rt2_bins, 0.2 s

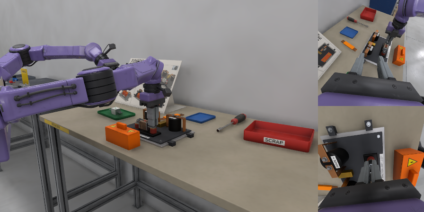R 618 -68 66, -1 0 -100, -93 -36 1, 9. L 597 195 206, 44 -69 -58, -84 -54 1, 40. Base. Camera 187 -936 381, 45 86 -25, 88 -47 -2

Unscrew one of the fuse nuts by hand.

0 128 128 128 127 128 217 255 128 128 128 128 128 128 148 128 128 128
